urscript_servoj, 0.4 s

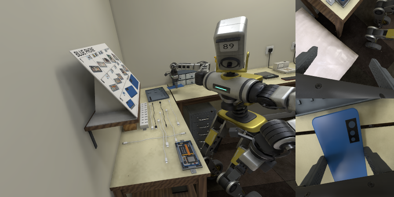R joints 91 142 -85 94 -90 95 -33, 10 -648 78, 1 0 -100, -25 -97 0, 78. L joints -32 102 37 109 118 -80 -60, 378 334 124, 4 -34 -94, -99 -11 0, 110. Torso joints 326. Base. Camera 762 560 612, -31 -86 -41, -90 40 -17
servoj([1.5832, 2.4725, -1.4823, 1.6418, -1.5641, 1.6561, -0.5793]) # right
rq_move(74) # right
servoj([-0.5575, 1.7733, 0.6441, 1.9012, 2.0578, -1.4034, -1.0398]) # left
rq_move(0) # left
set_torso([0.326])
set_base([0.000, 0.000, 0.0000])

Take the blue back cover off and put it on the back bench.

servoj([1.5817, 2.4820, -1.4885, 1.6308, -1.5669, 1.6501, -0.5931]) # right
rq_move(92) # right
servoj([-0.5576, 1.7730, 0.6438, 1.9019, 2.0568, -1.4031, -1.0396]) # left
set_base([0.000, 0.000, -0.0003])
